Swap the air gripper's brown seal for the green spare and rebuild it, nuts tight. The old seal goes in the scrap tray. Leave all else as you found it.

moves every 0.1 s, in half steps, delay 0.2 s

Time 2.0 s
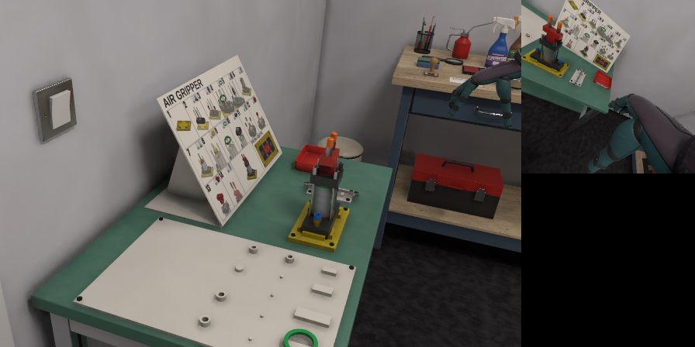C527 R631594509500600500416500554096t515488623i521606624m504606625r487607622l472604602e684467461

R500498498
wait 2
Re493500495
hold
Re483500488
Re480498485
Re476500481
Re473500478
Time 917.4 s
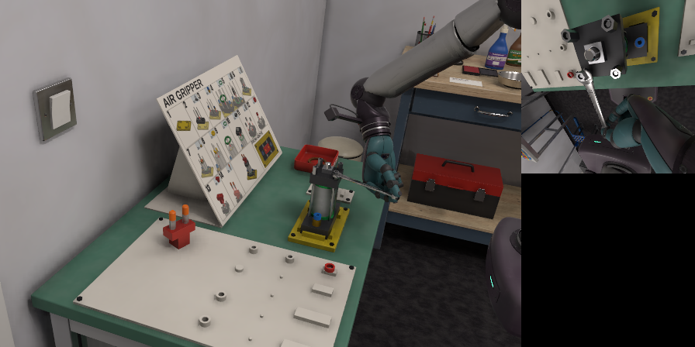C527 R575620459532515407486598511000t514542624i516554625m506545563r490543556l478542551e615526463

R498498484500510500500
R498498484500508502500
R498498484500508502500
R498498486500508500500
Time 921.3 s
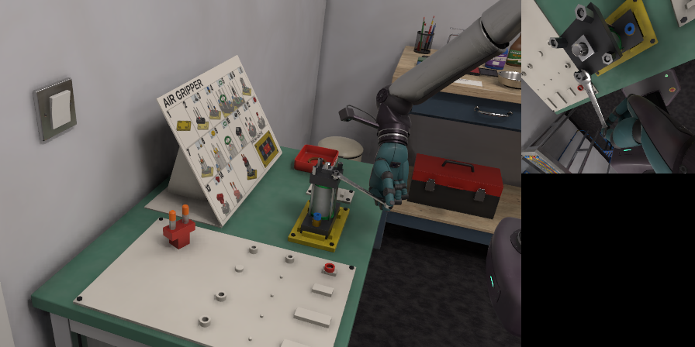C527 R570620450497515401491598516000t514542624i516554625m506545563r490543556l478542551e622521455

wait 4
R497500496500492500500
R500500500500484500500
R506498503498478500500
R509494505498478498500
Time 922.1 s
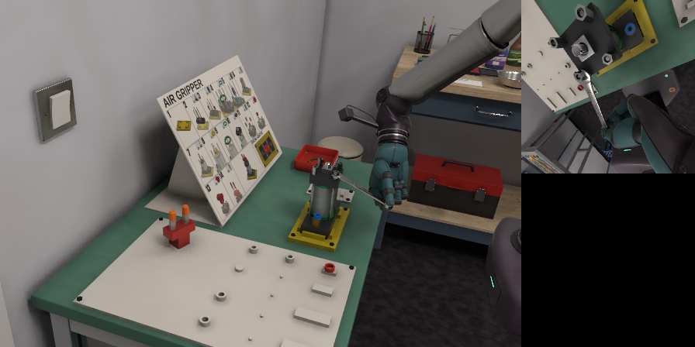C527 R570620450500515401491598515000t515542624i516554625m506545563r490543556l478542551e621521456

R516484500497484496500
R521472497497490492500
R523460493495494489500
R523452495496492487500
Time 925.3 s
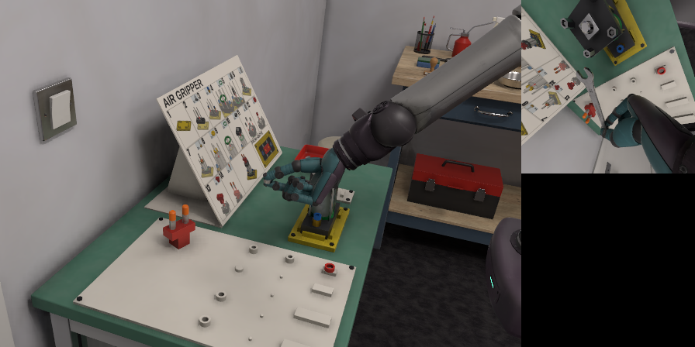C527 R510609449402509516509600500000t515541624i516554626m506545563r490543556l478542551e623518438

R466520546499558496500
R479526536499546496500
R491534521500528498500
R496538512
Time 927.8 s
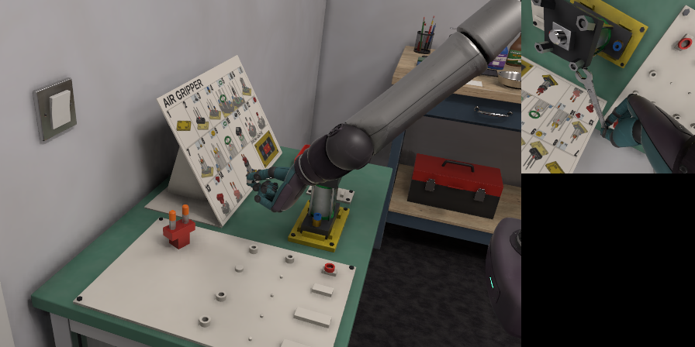C527 R505618462416511554511599496000t515541624i516554626m506545563r490543556l478542551e606523439

R517498510
R513500510
hold
hold
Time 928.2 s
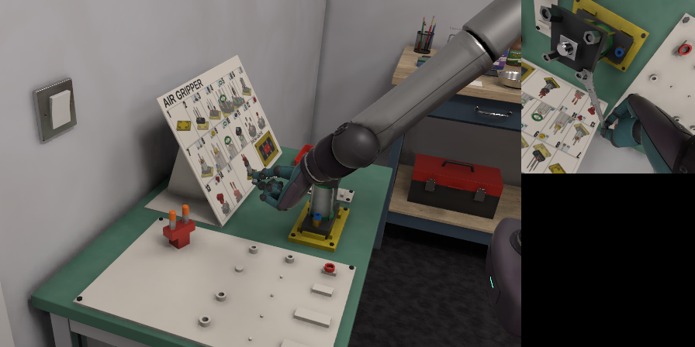C527 R508618463416511554511599496000t515541624i516554626m506545563r490543556l478542551e608522439

R504498502
hold
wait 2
R501502504502504496500
R501506508505508493500
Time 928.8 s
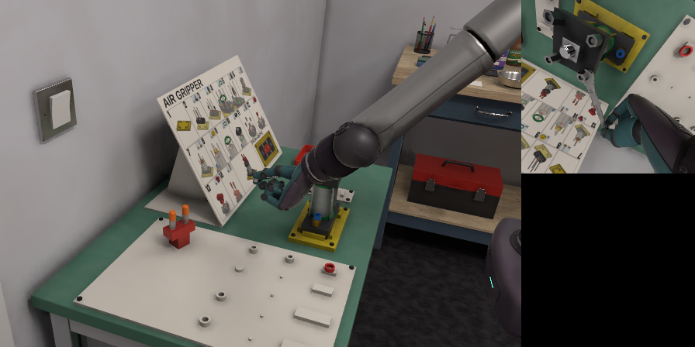C527 R508618464416511554511599496000t515541624i516554626m506545563r490543556l478542551e608522439

R498510518505518491500
R495512526505528489500
R494510531503534490500
R496506534503536494500
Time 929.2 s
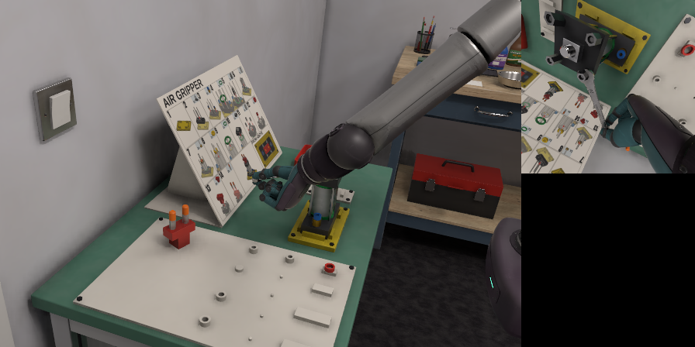C527 R507619466421513560515599497000t515541624i516554626m506545563r490543556l478542551e605524440

R498502534500538498500
R497500536500538498500
R499498538500540500500
R501498538500540500500
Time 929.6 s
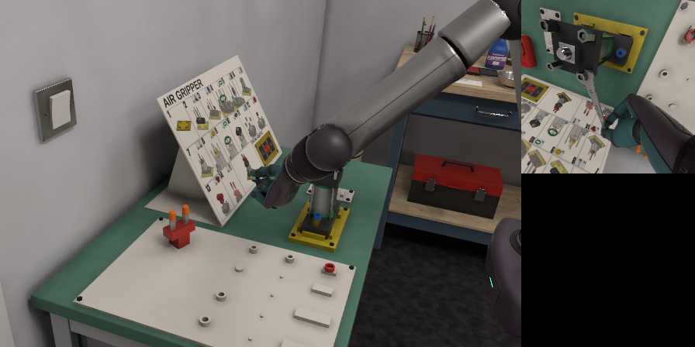C527 R507620472436515575517598495000t515541624i516554626m506545563r490543556l478542551e598527441

R503498537500540500500
R506498535500538500500
R508498535500538500500
R510498536500538500500
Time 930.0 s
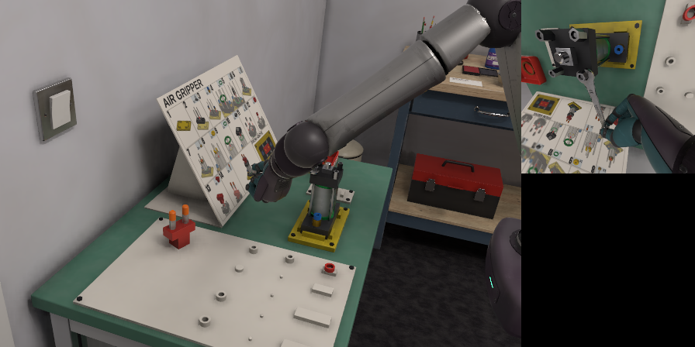C527 R507620478454515587515598491000t515541624i516554626m506545563r490543556l478542551e593531441

R512498536500538500500
R512498536500538500500
R514498536500540500500
R516498534500540500500
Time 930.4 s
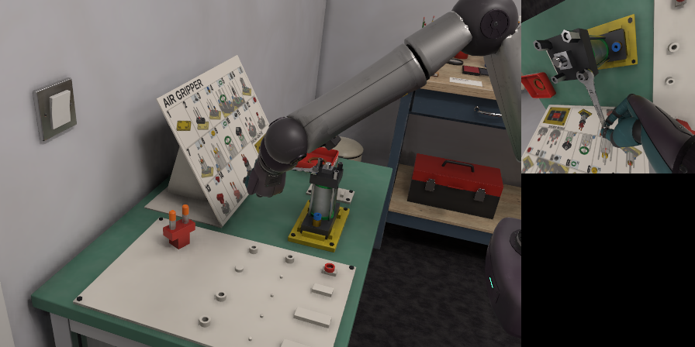C527 R509620484473515595513598488000t514541624i516554626m506545563r490543556l478542551e588534442

R518498535500538500500
R520498533500538500500
R522498533500538500500
R522498531500538500500
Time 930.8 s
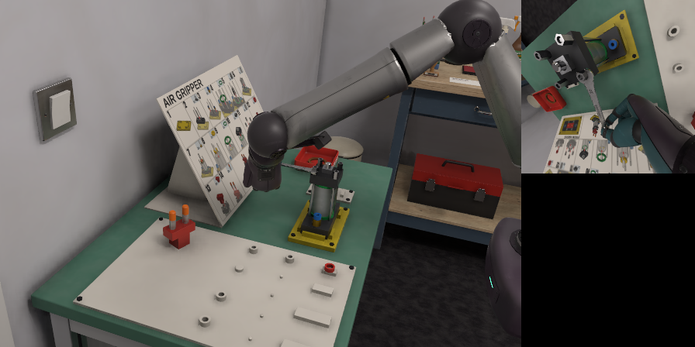C527 R512620490494515599510598486000t514541624i516554626m506545563r490543556l478542551e584538444

R521498525500534500500
R518500520500528500500
R512498514
hold
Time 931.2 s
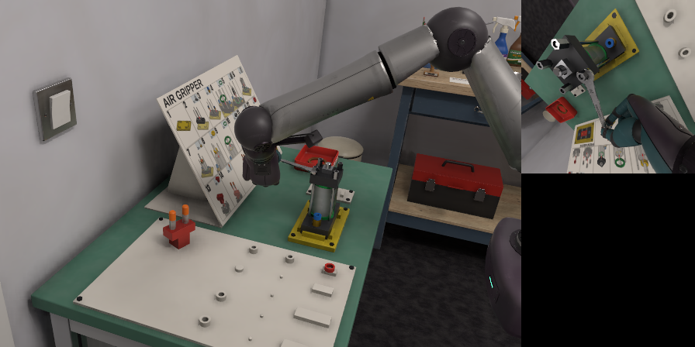C527 R516620494513515598508598484000t515541624i516554626m506545563r490543556l478542551e580542445

hold
hold
hold
hold
hold
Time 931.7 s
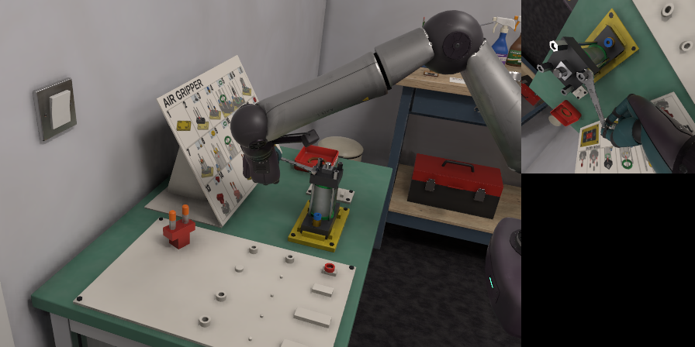C527 R517620495516515598507598484000t515541624i516554626m506545563r490543556l478542551e580543446

R499500496500494500500
R493500491500488500500
R487496490502484502500
R483490494501484504500
R482480502503490506500
R483468506505494509500
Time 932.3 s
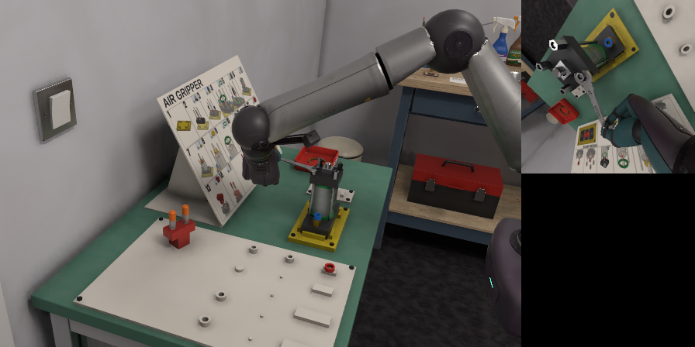C527 R515620494510514598507599485000t515541624i516554626m506545563r490543556l478542551e581542445

R485462504507494511500
R486460496507490511500
R486468484505480509500
R483480472501468504500
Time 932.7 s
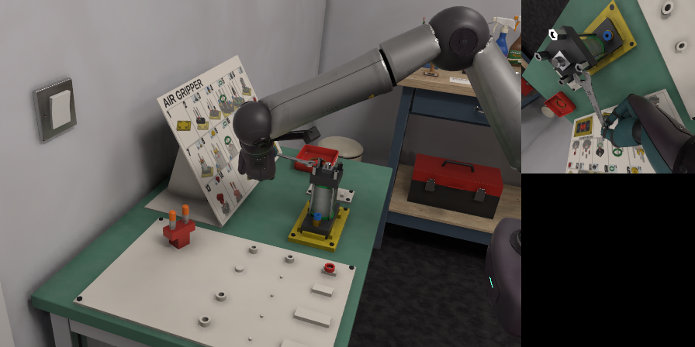C527 R512615494505512599503599488000t515541624i516554626m506545563r490543556l478542551e582540444

R481490461500458502500
R482496455500452500500
R484496452500450500500
R488498450500450500500
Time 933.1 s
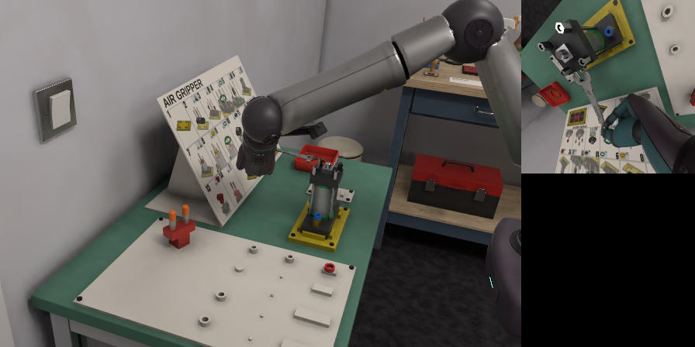C527 R508612490488511599503599490000t515541624i516554626m506545563r490543556l478542551e587535442

R491498448500450500500
R495498447500448500500
R497498445500448500500
R501498446500450500500
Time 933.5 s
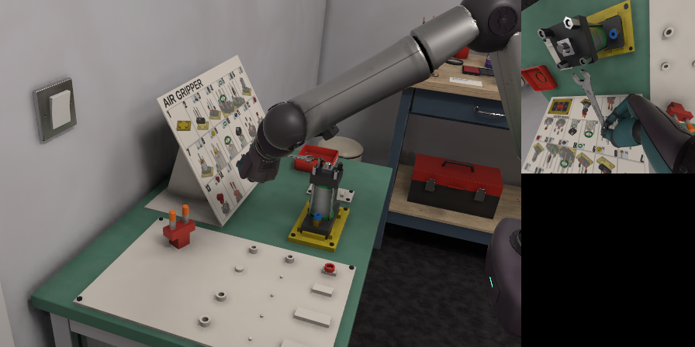C527 R504612481462510592505599491000t515541624i516554626m506545563r490543556l478542551e594530441

R505500446498450500500
R507500446498450500500
R513500449498450500500
R514502451500450500500
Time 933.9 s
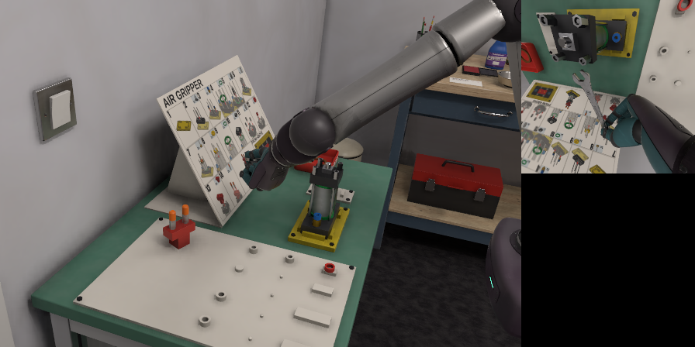C527 R503612472438510578508599493000t515541624i516554626m506545563r490543556l478542551e601526440

R516506456500456500500
R515510462500464500500
R510522473500476500500
R506530487
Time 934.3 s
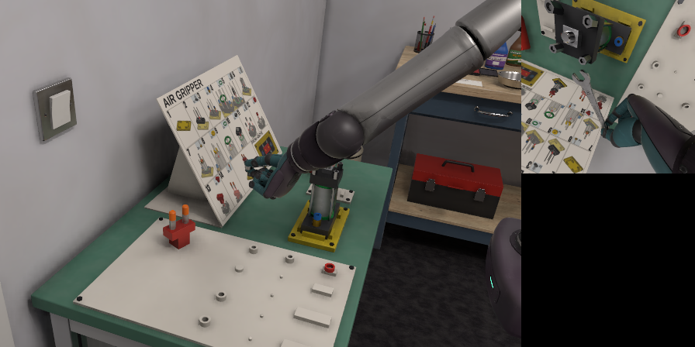C527 R504613464420510559509599495000t515541624i516554626m506545563r490543556l478542551e608522439

R505528495
R504516499
hold
hold
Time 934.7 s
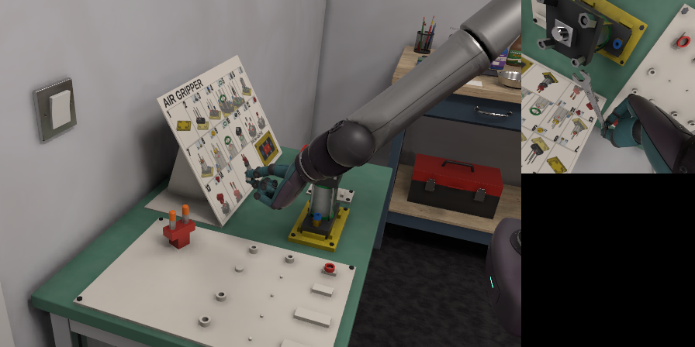C527 R504617461415510552509599496000t515541624i516554626m506545563r490543556l478542551e606523439

hold
hold
hold
R499500506498506502500
R498500512496512501500
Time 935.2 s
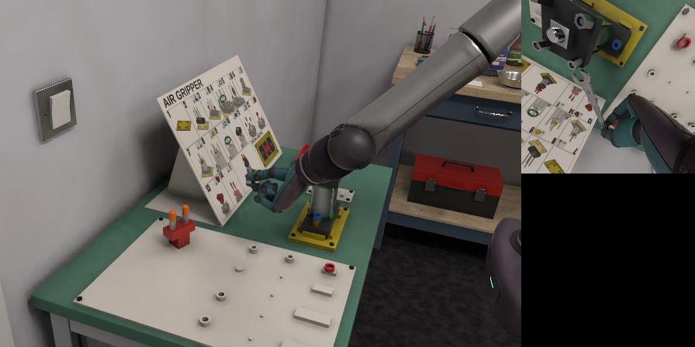C527 R504617461415510552510599496000t515541624i516554626m506545563r490543556l478542551e606523439

R500500516496516503500t501510496
R502500516496514503500
R508498515498510504500
R514498514498506502500
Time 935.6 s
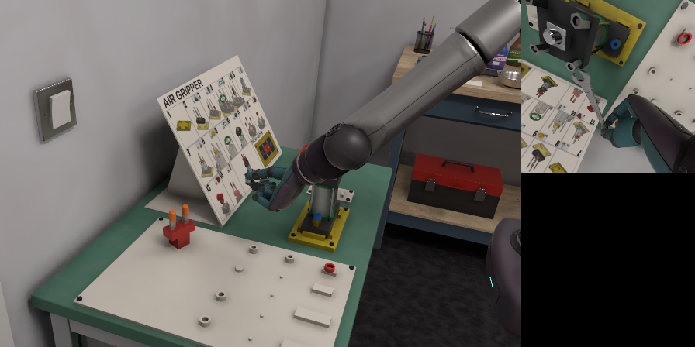C527 R504618463419510558508599493000t515541624i516554625m506545563r490543556l478542551e605524439

R519498512
R521498511
hold
hold
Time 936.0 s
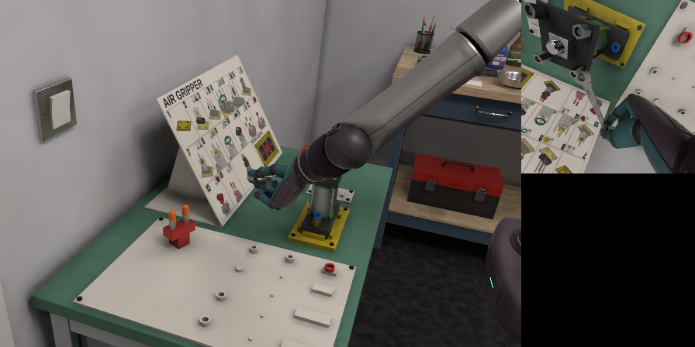C527 R506618465421510560507599492000t515541624i516553625m506545563r490543556l478542551e606523439

hold
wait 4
R501504506503504494500
R498508512505510489500
R495512520508520485500
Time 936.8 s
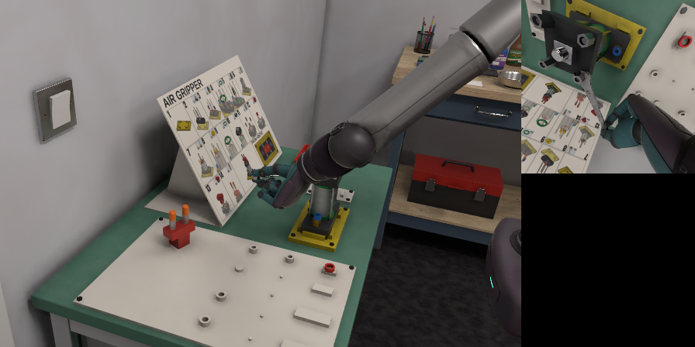C527 R507618465421510560507599492000t515541624i516553625m506545563r490543556l478542551e607523439

R495514526508528485500
R496510530505534489500
R498506534503536494500
R497500536500536498500
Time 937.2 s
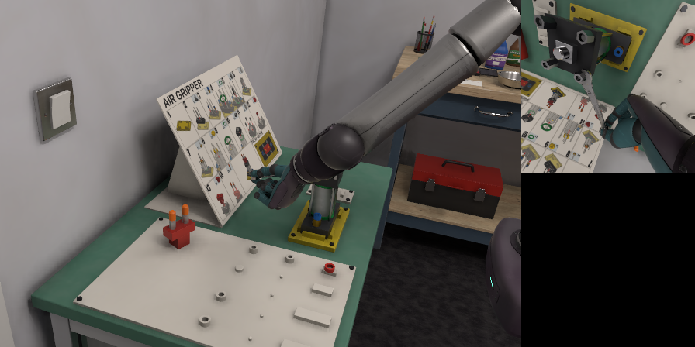C527 R506620469429514569514599495000t515541624i516553625m506545563r490543556l478542551e600526440

R499500536500536500500
R502498534500536500500
R502500534500536500500
R504498535500536500500
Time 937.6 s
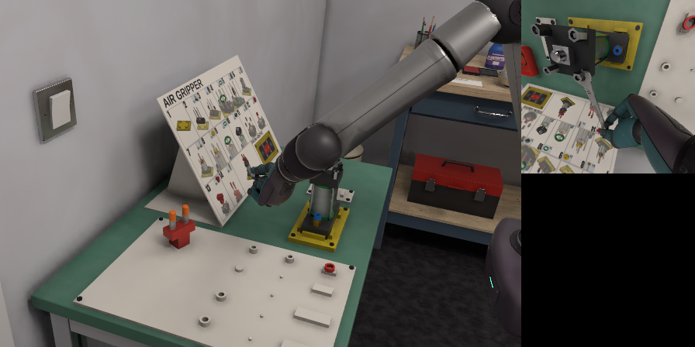C527 R506620475444514581514599492000t515541624i516553625m506545563r490543556l478542551e595529441

R506498535500536500500
R508498535500538500500
R510498536500538500500
R512500536500536500500
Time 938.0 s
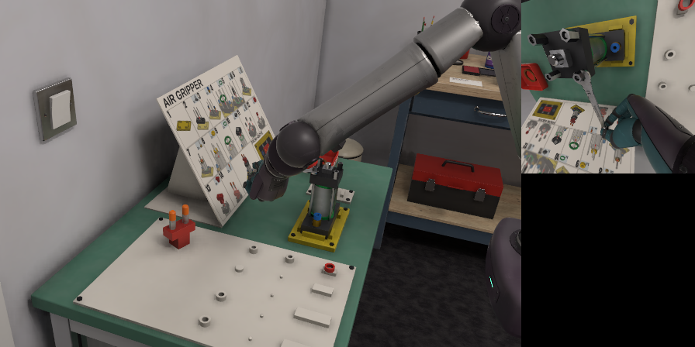C527 R507620480461514591512599490000t515541624i516553625m506545563r490543556l478542551e590533441

R512498534500536500500
R514498534500536500500
R516498532500536500500
R518500533500536500500
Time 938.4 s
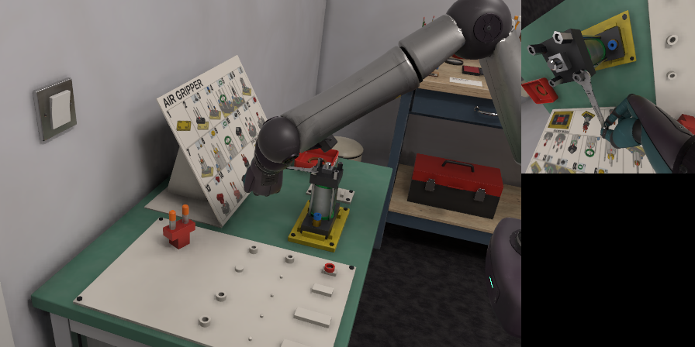C527 R509620486480515597510599487000t515541624i516553625m506545563r490543556l478542551e586536443

R520498533500536502500
R520500531500536500500
R520498529500536500500
R519500525500532500500
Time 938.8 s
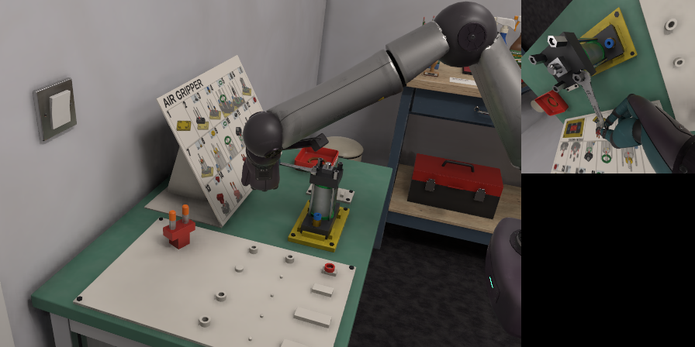C527 R513621491500515599507599485000t515541624i516553625m506545563r490543556l478542551e582540444

R518498520500526500500
hold
hold
R506498503500504500500
